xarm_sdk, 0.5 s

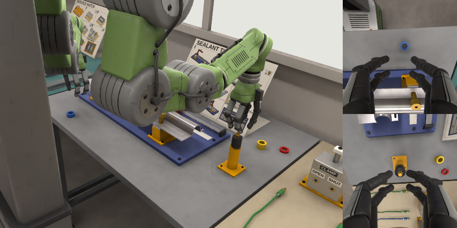R 504 -119 175, -1 0 -100, 100 1 -1, 28, tips 18 -22 147, 18 22 147, -18 22 147, -18 -22 147. L 260 501 121, 0 -1 -100, 2 100 -1, 46, tips 19 31 147, 18 -31 147, -18 -31 147, -18 31 146. Base. Camera -244 -629 693, 58 65 -49, 76 -65 5
right.set_servo_cartesian([503.9, -118.6, 175.3, -179.6, 0.0, 90.5])
right.set_gripper_position(191)
right.move_thumb(18.4, -22.5, 146.7)
right.move_index(18.4, 21.9, 146.5)
right.move_middle(-18.4, 22.0, 146.7)
right.move_ring(-18.4, -22.0, 146.6)
left.set_servo_cartesian([259.9, 500.7, 120.6, -179.6, -0.1, 179.1])
left.set_gripper_position(311)
left.move_thumb(19.0, 30.9, 146.5)
left.move_index(18.4, -31.2, 146.8)
left.move_middle(-18.4, -30.5, 146.7)
left.move_ring(-18.4, 30.7, 146.4)
base.move(0.0, 0.0, 0.0)

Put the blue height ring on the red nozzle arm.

right.set_servo_cartesian([504.1, -118.1, 175.3, -179.6, 0.1, 90.5])
right.move_thumb(18.4, -22.3, 146.6)
right.move_index(18.4, 21.8, 146.6)
right.move_middle(-18.4, 21.9, 146.6)
right.move_ring(-18.4, -21.9, 146.7)
left.set_servo_cartesian([232.4, 517.4, 74.1, -180.0, -0.4, 179.2])
left.set_gripper_position(313)
left.move_thumb(19.0, 31.0, 146.5)
left.move_index(18.4, -31.6, 146.7)
left.move_middle(-18.4, -30.8, 146.8)
left.move_ring(-18.4, 31.3, 146.4)
base.move(0.1, -0.1, 0.0)
